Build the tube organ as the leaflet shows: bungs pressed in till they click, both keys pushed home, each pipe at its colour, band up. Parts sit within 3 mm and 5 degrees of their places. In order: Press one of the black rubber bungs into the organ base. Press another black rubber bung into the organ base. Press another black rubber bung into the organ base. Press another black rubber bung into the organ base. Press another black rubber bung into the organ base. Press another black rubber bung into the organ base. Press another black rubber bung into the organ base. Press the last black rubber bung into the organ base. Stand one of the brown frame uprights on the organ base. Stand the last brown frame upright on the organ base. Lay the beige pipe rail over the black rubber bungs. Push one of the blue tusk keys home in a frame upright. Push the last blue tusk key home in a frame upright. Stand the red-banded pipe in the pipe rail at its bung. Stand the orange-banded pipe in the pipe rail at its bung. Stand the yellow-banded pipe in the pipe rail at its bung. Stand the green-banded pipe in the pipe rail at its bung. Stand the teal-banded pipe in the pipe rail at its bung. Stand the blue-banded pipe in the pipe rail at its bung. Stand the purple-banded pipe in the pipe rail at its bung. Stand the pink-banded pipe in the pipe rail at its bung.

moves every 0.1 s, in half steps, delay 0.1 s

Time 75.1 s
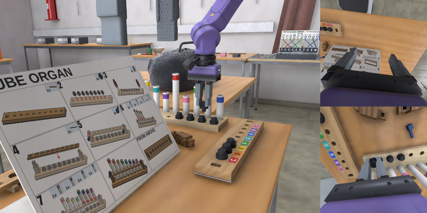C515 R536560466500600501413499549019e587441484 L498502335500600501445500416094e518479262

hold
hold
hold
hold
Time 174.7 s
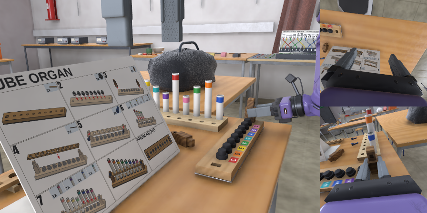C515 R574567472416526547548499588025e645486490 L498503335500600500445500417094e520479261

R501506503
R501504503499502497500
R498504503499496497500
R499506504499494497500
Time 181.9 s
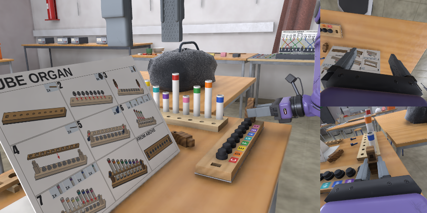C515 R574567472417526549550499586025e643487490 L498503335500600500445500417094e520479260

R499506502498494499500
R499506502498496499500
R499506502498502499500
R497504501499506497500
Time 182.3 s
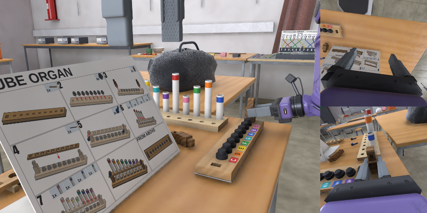C515 R574567472416526548549499587025e643486491 L498503335500600500445500417094e520479261

R497504501499504497500
R498506503499498497500
R498506503498494499500
R498504503
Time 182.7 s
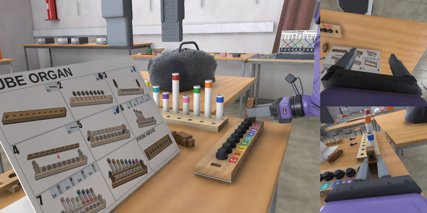C515 R574567472417526549551499586025e643487491 L498503335500600500445500417094e520479261

R498504503498502499500
R499504504499506497500
R499506504
R499506504500500500500
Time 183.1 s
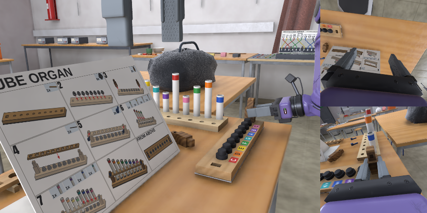C515 R574567472417526548550499587025e643486491 L498503335500600500445500417094e520479260

R499504504500494500500
R501504503
R501504503499500497500
R501506503499506497500
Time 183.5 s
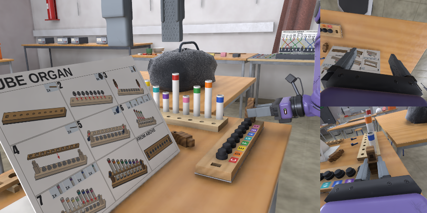C515 R574567472416526547549499587025e643486491 L498503335500600500445500417094e520479260

R499506502
R500506500499502497500
R498504499499496497500
R497504501
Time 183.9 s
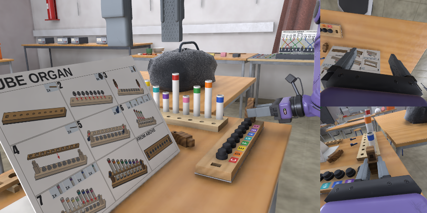C515 R574567472417526549551499586025e643487491 L498503335500600500445500417094e520479260

R497506501498498499500
R496506502498504499500
R496504502498506499500
R496504502499502497500
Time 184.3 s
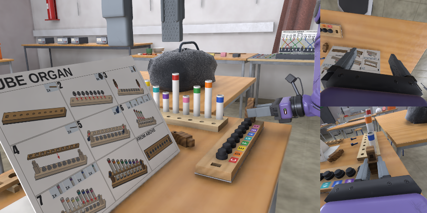C515 R574567472416526548550499587025e643487491 L498503335500600500445500417094e520479261

R496504502499498497500
hold
hold
hold
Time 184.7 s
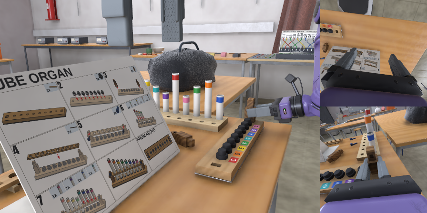C515 R574567472417526549550499586025e643487491 L498503335500600500445500417094e520479261

hold
R496508502
R496512502
R496516502
hold
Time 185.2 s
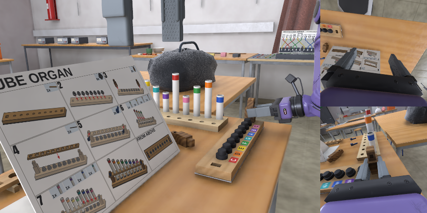C515 R574567472417526549550499587025e643487491 L498503335500600500445500417094e520479261

R496518502
hold
R496520502
hold
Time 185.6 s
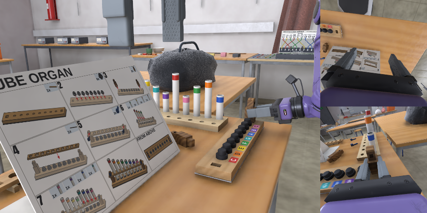C515 R574567472416525549550499586025e642487491 L498503335500600501445500417094e520479261

hold
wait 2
R498512503
R498508503
R499504502
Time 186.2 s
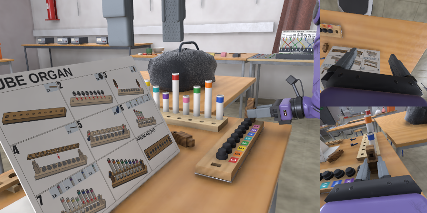C515 R574567472416524549550499587025e642488491 L498503335500600501445500417094e520479261

R501500503
hold
hold
hold
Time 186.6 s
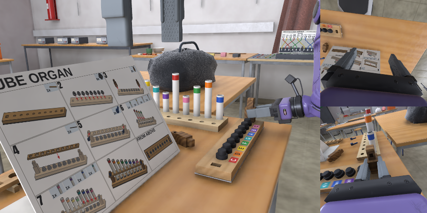C515 R574567472416526548550499587025e642487491 L498503335500600500445500417094e520479260

hold
R502500501500500500515
R502500501500500500509
hold
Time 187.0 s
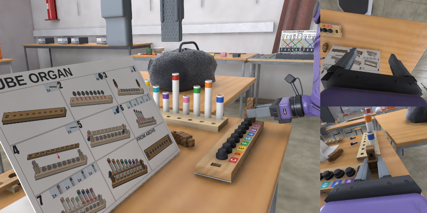C515 R574567472417527548550499587039e643487491 L498503335500600500445500417094e520479260

hold
R498492499
R498474499
R498448499 L500500500
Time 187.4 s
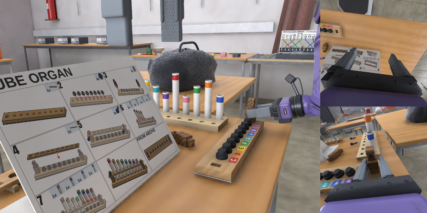C515 R574567472417527548550499587034e643486491 L498503335500600500445500417094e520479261

R497422498
R486410495498500496500
R472412491495496489500
R453430484490492479500
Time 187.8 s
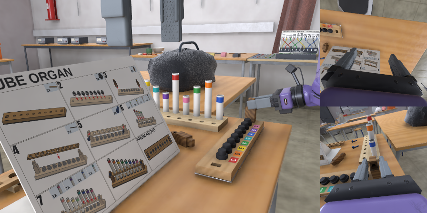C515 R573558472417528548550498587034e650480490 L498503335500600500445500417094e520479261

R433454473487488469500
R417476465483484461500e501486503
R408490461481482458500
R406498457479482456500
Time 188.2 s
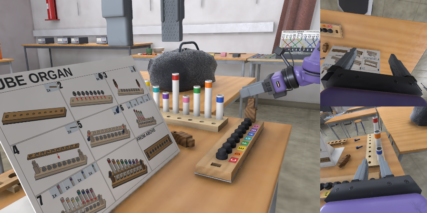C515 R563549468421544542545496589034e656474489 L498503335500600500445500417094e520479261

R407500455479482456500
R411502456477484455504
R413502457479484454500
R416502459477488452500
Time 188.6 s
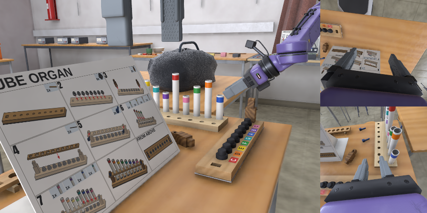C515 R550549463428563531537496593034e645473493 L498503335500600500445500417094e520479261

R421504460476492454500e369472514
R427506464474498453505
R435508467473502455500
R442512475472508456500
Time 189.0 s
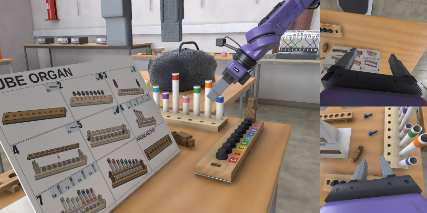C515 R538550457444581519531499595039e625469496 L498503335500600500445500417094e520479261

R449516479471512458500
R458520483471518458500
R463520487471520461503
R469522488471524461500
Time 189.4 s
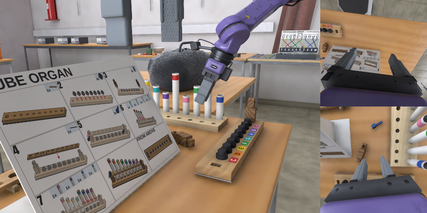C515 R529553453465593509536505593039e610466495 L498503335500600500445500417094e520479261

R471522490473524462496
R474522489473526462500
R472520488475526463500
R470520487475526463500
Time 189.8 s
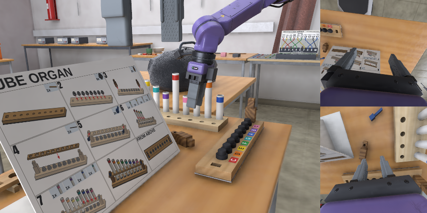C515 R525556452486599498549509587038e599467491 L498503335500600500445500417094e520479261

R469520488475524463500
R469522488475524463500
R469522488475524463504
R469520488475526463500
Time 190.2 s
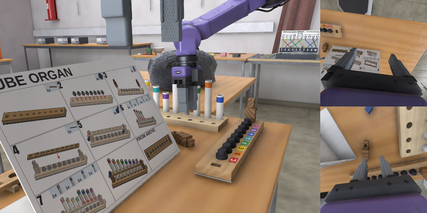C515 R520559450505599485562508578038e590471486 L498503335500600500445500417094e520479261

R469518488473526465500
R469518488473526465497
R468520490475524466500
R474526489479520471500
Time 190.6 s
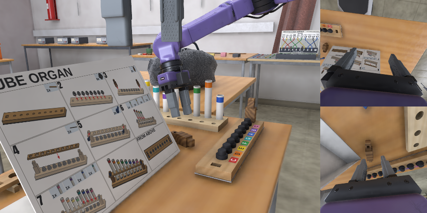C515 R515563448523592468575504566039e577478476 L498503335500600500445500417094e520479261

R481536492485514480500
R490536493
R498528496
hold
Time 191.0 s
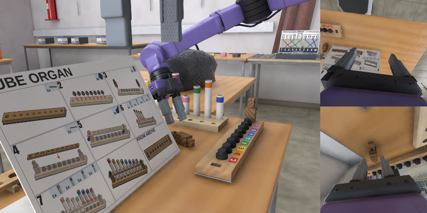C515 R512567447530586459579501561039e572483469 L498503335500600500445500417094e520479261

hold
hold
hold
R501506498
R502514497
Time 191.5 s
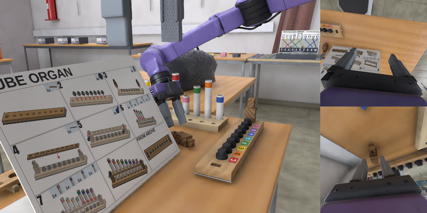C515 R512569447530586459580501560039e572485468 L498503335500600500445500417094e520479261

R507524490
R509532487
R513538482
R514540483
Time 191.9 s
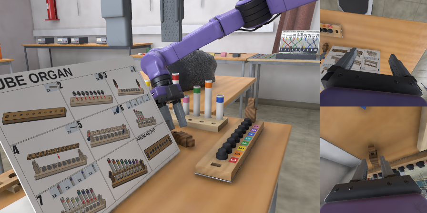C515 R513572446530586459580501560039e572486467 L498503335500600500445500417094e520479261

R513536485
R510528490
R506518495
hold
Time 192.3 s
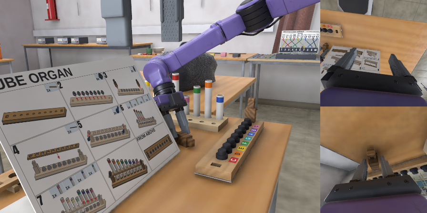C515 R515578443530586459580501560039e572490466 L498503335500600500445500417094e520479261

hold
hold
R500500500502500501461
hold
